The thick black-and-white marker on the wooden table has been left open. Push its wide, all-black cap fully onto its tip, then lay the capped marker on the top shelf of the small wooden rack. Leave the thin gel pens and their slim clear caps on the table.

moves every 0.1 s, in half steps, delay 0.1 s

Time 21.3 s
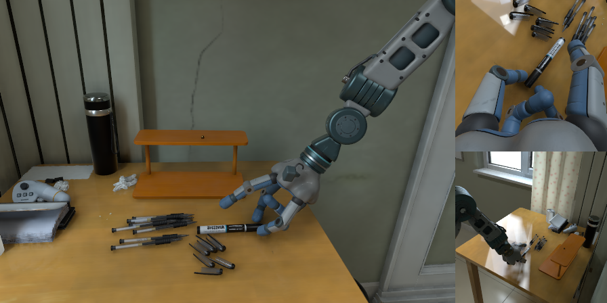C524 R525604389443582492486500599026t500478657i593500658m500522658r524500599e599489387

R496468500508478494500
R494476500514460488500
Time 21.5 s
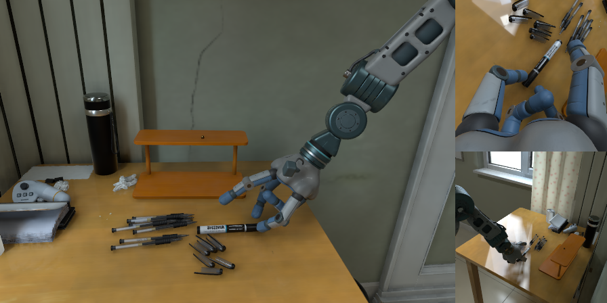C524 R525600389443582492484499599026t500478657i593500658m500522658r524500599e601488386

R493482503517448484500
R490486502520444485500
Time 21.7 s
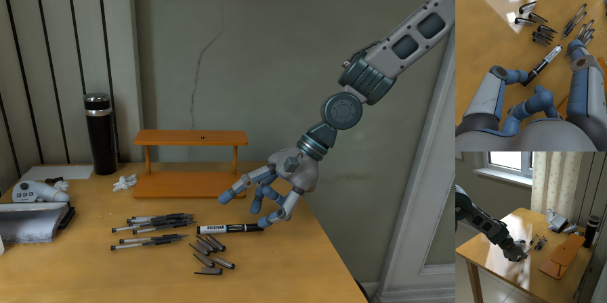C524 R524598389448585488470495595026t500478657i593500658m500522658r524500599e602487386

R487490501520444485500
R482492499519444483500
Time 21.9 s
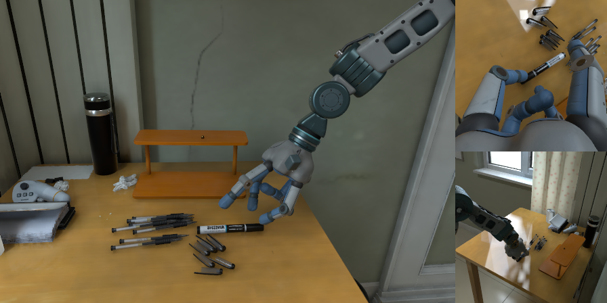C524 R524596389456588484451491587026t500478657i593500658m500522658r524500599e601488387

R480494498521444483500
R474498496522444484500
